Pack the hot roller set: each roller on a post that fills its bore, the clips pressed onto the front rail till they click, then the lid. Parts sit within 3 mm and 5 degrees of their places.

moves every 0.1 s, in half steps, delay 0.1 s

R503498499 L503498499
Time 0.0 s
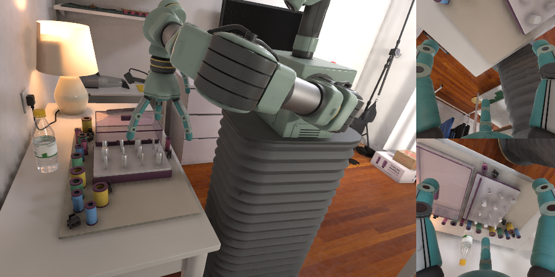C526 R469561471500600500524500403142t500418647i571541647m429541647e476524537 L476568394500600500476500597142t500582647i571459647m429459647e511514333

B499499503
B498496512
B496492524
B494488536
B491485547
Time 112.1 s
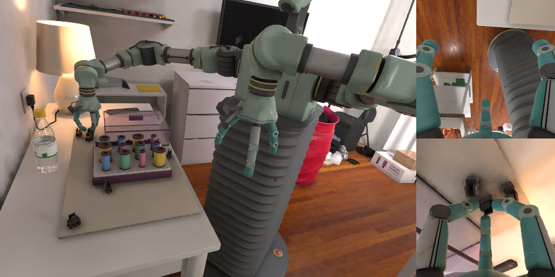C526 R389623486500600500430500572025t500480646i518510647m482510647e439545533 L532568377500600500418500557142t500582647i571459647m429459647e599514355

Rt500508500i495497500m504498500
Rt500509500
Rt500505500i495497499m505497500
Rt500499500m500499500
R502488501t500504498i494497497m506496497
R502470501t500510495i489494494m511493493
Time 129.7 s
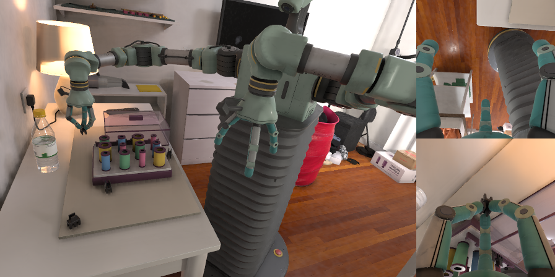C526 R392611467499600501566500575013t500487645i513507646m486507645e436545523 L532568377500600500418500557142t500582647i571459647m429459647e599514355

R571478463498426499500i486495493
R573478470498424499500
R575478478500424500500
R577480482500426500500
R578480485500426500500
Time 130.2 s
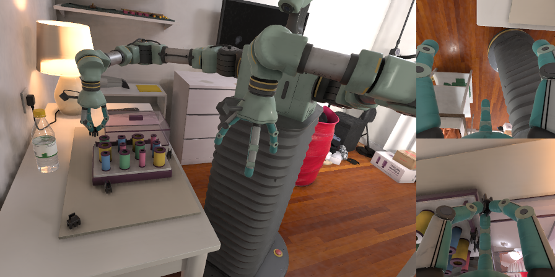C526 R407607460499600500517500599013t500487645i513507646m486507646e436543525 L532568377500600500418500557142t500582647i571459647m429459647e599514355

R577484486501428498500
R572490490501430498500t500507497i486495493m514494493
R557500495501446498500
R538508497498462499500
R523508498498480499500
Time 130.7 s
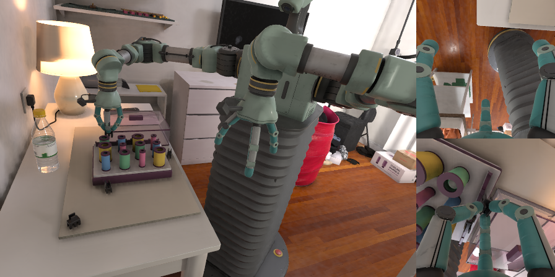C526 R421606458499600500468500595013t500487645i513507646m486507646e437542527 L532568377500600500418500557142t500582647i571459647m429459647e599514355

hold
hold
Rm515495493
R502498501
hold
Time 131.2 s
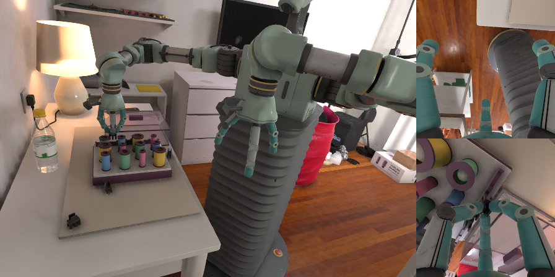C526 R423607457499600499463501593013t500487645i513507646m486507646e437543527 L532568377500600500418500557142t500582647i571459647m429459647e599514355

R501500498503500502500
R502506494508498503500
R501512491511496502500
R502518494
R502520497
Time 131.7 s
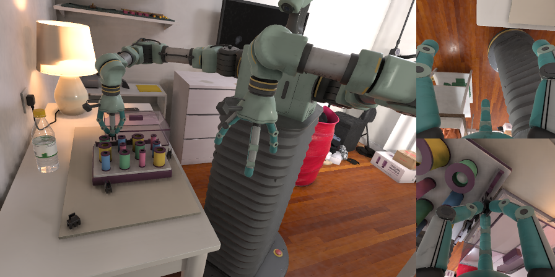C526 R422609457498600503461496592013t500487645i513507646m486507646e436543523 L532568377500600500418500557142t500582647i571459647m429459647e599514355

R502522501
R503522502
R502520501t500506497i485496493m516495492
R503516499
hold
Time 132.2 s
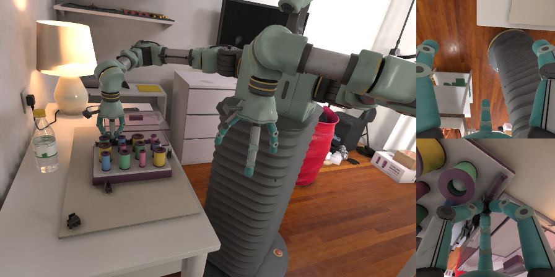C526 R422614456498600504461496592013t500488645i513508646m486507646e436545523 L532568377500600500418500557142t500582647i571459647m429459647e599514355

hold
hold
R501504503t500504498i489497495m512496494
R501502503t500501499i496499498m504499498
R501500503t500499500i501500500m499500500
R502496501t500498500i502501500m499501500
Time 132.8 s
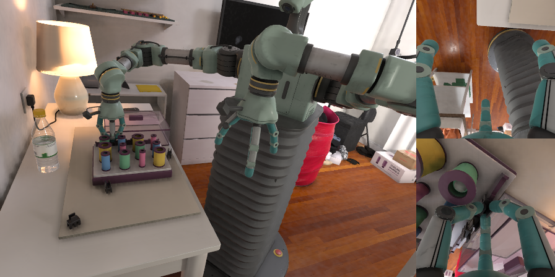C526 R422614456498600504461496592015t500487645i514508646m485508646e436545523 L532568377500600500418500557142t500582647i571459647m429459647e598514355

R502484501t500498500m499501500
R503468499i501501500m499501500
R504442493500494500500
R511422481500484500500
R516418455500462500500t500498500i501501500
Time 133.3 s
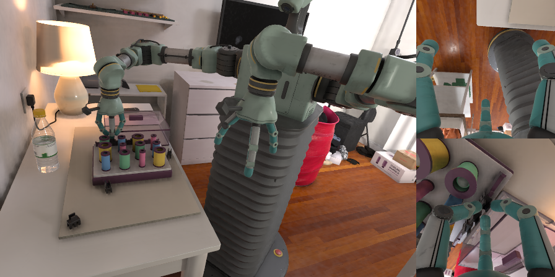C526 R422606455498600504458496591018t500485645i515509646m484509646e436543522 L532568377500600500418500557142t500582647i571459647m429459647e599514355

R522428431498440499500t500497502i502501501m500501501
R527448410498426499500t500496502m499501501
R530466397498420499500
R532482391498420499500
R533488390498420499500t500499500
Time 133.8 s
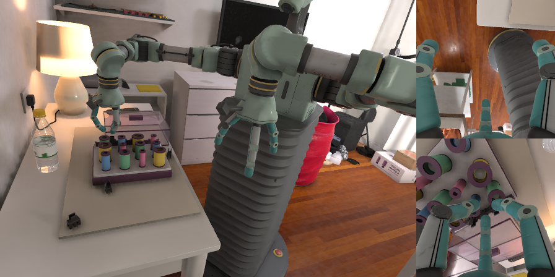C526 R427596437498600502419497559023t500481646i517510647m483510647e433538506 L532568376500600500418500557142t500582647i571459647m429459647e599514355

R535492391499420497500
R535496391499420497500
R534508393498420499500
R533522397498420499500
R527546410498418499500
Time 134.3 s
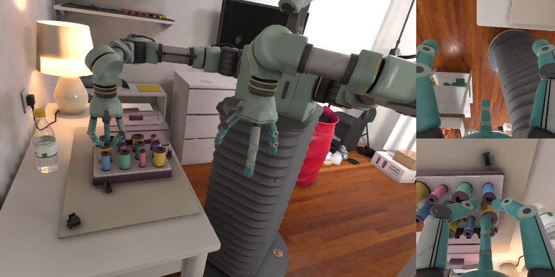C526 R434597413499600501400499504023t500480646i517510647m483510647e436537484 L532568376500600500418500557142t500582647i571459647m429459647e598514355

R523568426499420497500
R515582452499426497500
R510584475498434499500
R506572492498450499500
R503554499500464500500
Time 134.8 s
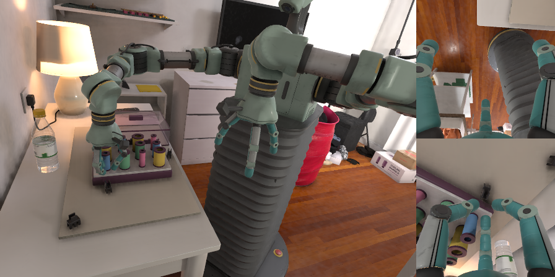C526 R437614403500600501411501454023t500480646i517510647m483510647e439544473 L532568376500600500418500557142t500582647i571459647m429459647e599514355

R502528501
R502512501
hold
hold
hold
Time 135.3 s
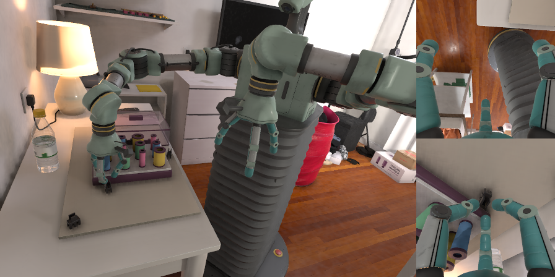C526 R437618403500600501416501446023t500480646i517510647m483510647e439546472 L532568376500600500418500557142t500582647i571459647m429459647e599514355

R502510501497496501500t500498500i502501500m498501500
R502524501497494501500
R502530501497494501500
R502526501
hold
hold
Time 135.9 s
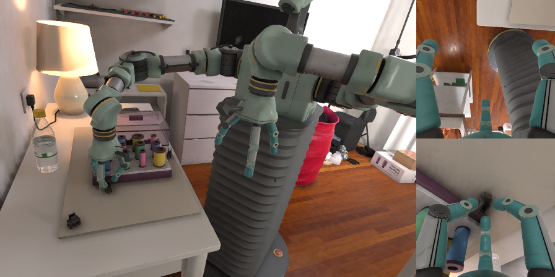C526 R436623402500600500417500444027t500478646i519511647m481511647e440549472 L532568376500600500418500557142t500582647i571459647m429459647e599514355

hold
R503498502
hold
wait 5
Rt500508500i493496500m507496500
Rt500501499i498499499m502499499
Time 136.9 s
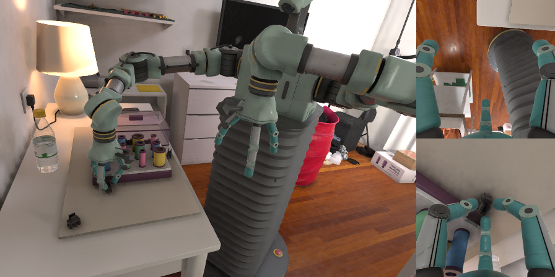C526 R437623403500600499417500444025t500480647i518510647m482510647e440549472 L532568377500600500418500557142t500582647i571459647m429459647e599514355

Rt500505498i493496497m508496497
Rt500504500i496497500m504498500
Rt500502501i498499501m502499501
Rt500499500i499499499m501499499
Rt500503497i493496495m508495495
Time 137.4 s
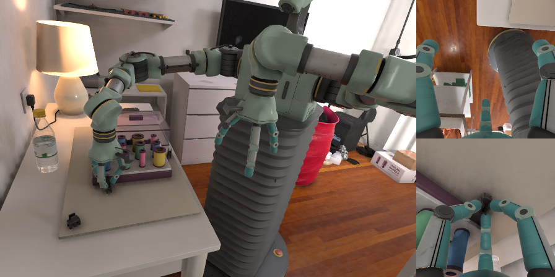C526 R437623403500600499417500444017t500483647i514508647m486508647e440549472 L532568377500600500418500557142t500582647i571459647m429459647e599514355

Rt500508495i488493492m512493492
R502488501t500509495
R502470501
R503442502
R503414502
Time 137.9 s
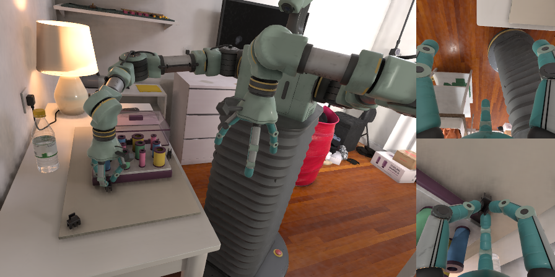C526 R437620403500600499417500444014t500483645i513507645m488507645e439547473 L532568376500600500418500557142t500582647i571459647m429459647e599514355

R504392508500510500500
R505380521500530500500
R510384543500552500500
R515400570500566500500
R520428595500574500500
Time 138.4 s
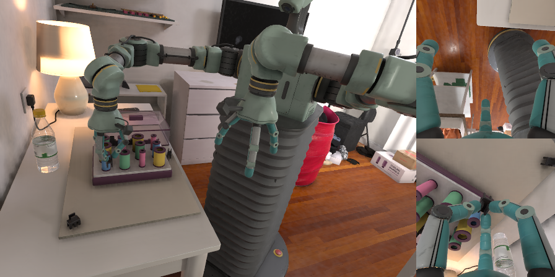C526 R438597408500600499406499465014t500483645i513507645m488507645e436534480 L532568376500600500418500557142t500582647i571459647m429459647e599514355

R522456614500578500500e480502602
R526478623501580498500e485514605
R528490627501580498500
R528496627503580499500i490494495m509493495
R529496625502578501500
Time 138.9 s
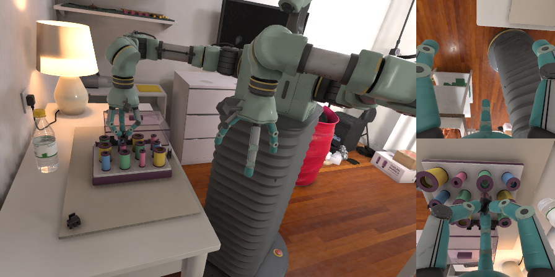C526 R443592434499600499403499523014t500483645i512507645m488507645e433535504 L532569377500600500418500557142t500582647i571459647m429459647e599514355

R529496625500578500500
R531498627500578500500
R528512623501580498500
R526528616501578498500
R521548594501574498500
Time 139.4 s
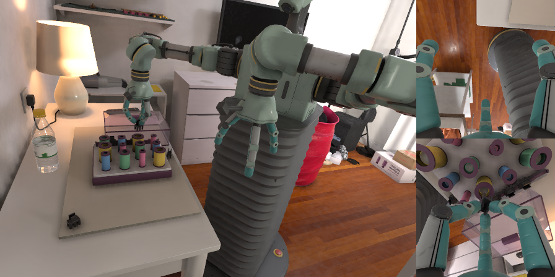C526 R448594460499600499431500572014t500483645i512507645m487506645e437538530 L532568377500600500418500557142t500582647i571459647m429459647e599514355

R516564566500566500500
R512566537500552500500
R507558514500536500500
R504538505500522500500
R502520501i491493494m510495494
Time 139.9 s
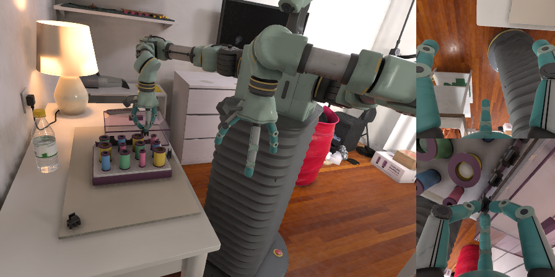C526 R450606469499600500461500592014t500483645i512507645m487506645e440541538 L532568377500600500418500557142t500582647i571459647m429459647e599514355

hold
hold
hold
R503500499493510500500
R503506499487520498500
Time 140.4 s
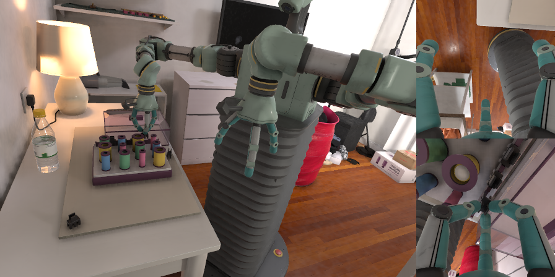C526 R450608469499600499464501593014t500483645i513507645m488507644e441541538 L532568377500600500418500557142t500582647i571459647m429459647e599514355

R504512501487520498500
R503516499
R503520499
R503522499
R503522499t500509496i490494494m508494496
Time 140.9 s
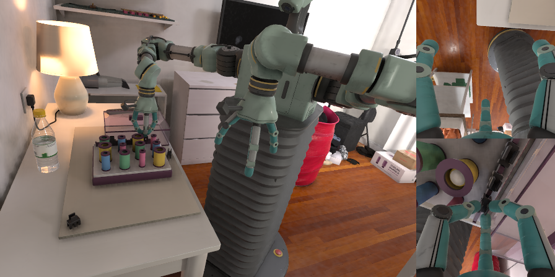C526 R450612468500600493472506596014t500483645i513507645m488507644e442541541 L532568377500600500418500557142t500582647i571459647m429459647e599514355

R502520501
R502514501
hold
hold
hold
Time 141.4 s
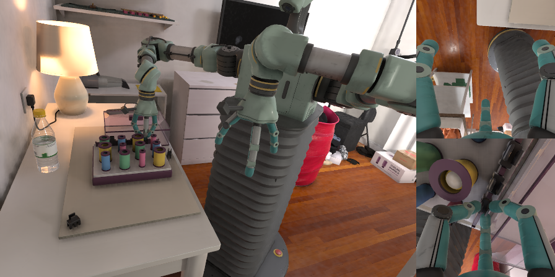C526 R450614468499600493472507596014t500484645i513507644m488507644e442542541 L532568377500600500418500557142t500582647i571459647m429459647e598514355

R502504501t500506498i492495497m507495497
R502502501t500502499i497498499m502498499
R502500501t500499500i501500500m500501500
R503498499t500499500m499501500
R503488499
R504476501
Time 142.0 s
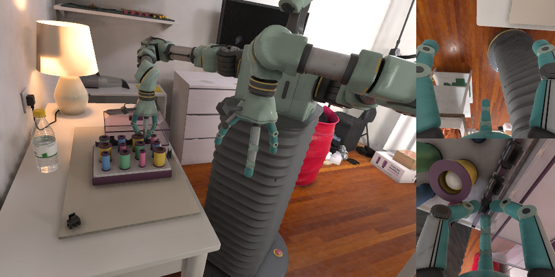C526 R450614468500600493472506596017t500482645i514508644m486508645e442542541 L532568377500600500418500557142t500582647i571459647m429459647e598514355

R503458502
R503440502
R503422499i500501500m499501500
R503412499t500498501i502502501m497502501
R502410501i503502502
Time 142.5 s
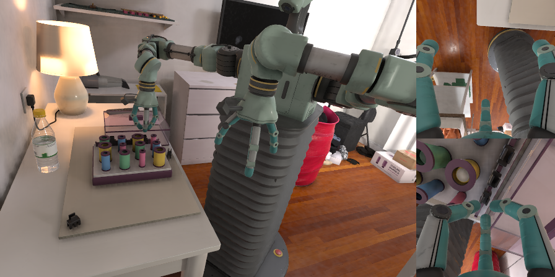C526 R450601468499600493472506596019t500482645i515508644m485509645e442539542 L532568377500600500418500557142t500582647i571459647m429459647e599514355

R503418502t500497501i503502502m497502501
R503432502t500498501m498501501
R504446501
R503466499
hold
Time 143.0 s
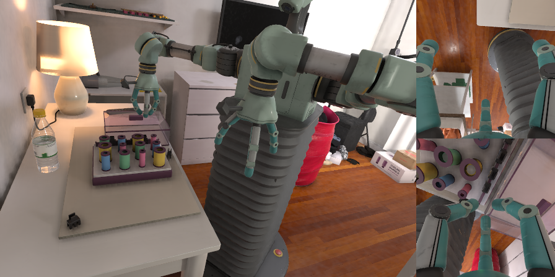C526 R450588468499600493472506596025t500479646i517510646m482510646e442537542 L532568377500600500418500557142t500582647i571459647m429459647e599514355

hold
hold
B500501501
B504506503
B510517507
B517529512
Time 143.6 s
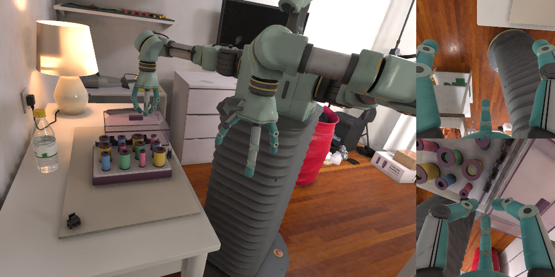C526 R451588467500600493472507596025t500479646i517510646m482510646e443537537 L533568376500600500417501556142t500582647i571459647m429459647e601514352

B522540518
B527548521
B529553523
B530554524
B529552523
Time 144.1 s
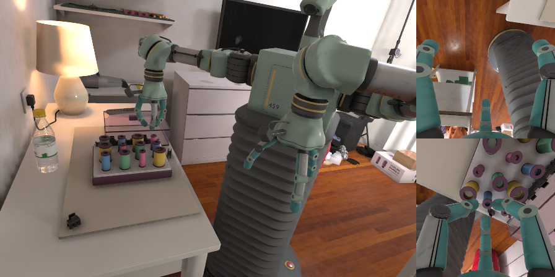C526 R465587432500600494465506593025t500479646i517510646m482510646e452537500 L554569347500600501413500550142t500582647i571459647m429459647e625514328

B526547520
B522539517
B516529513
B510517508
hold
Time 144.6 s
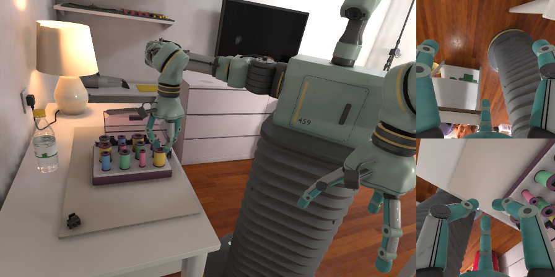C526 R480587404500600494459506591025t500479647i517510646m482510646e461537475 L574569324500600501410499544142t500582647i571459647m429459647e643514313

hold
hold
hold
hold
hold
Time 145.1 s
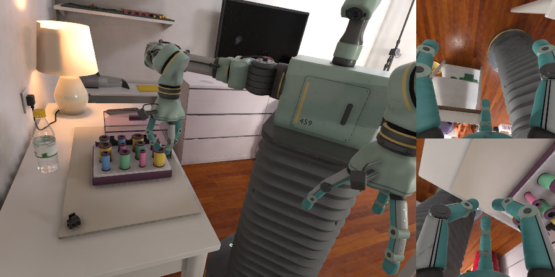C526 R479588404501600493459507591025t500479646i517510646m482510646e461537475 L573568325500600500410500544142t500582647i571459647m429459647e643514313

hold
hold
hold
R502504518500504500500t500501500
R500510536500506500500
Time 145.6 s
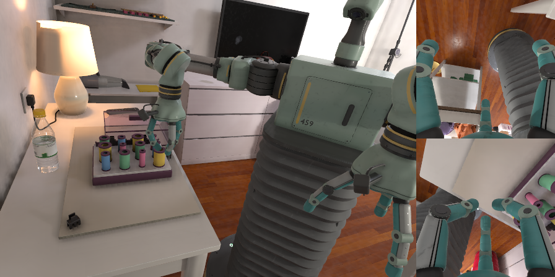C526 R480588404501600493459506591025t500479647i517510646m482510646e461537475 L573568325500600500410500544142t500582647i571459647m429459647e643514313

R500520565498512499500
R497526587498516499500 L504498501
R497534609497520498500
R495538619497520498500
R496542628497522498500e588478631
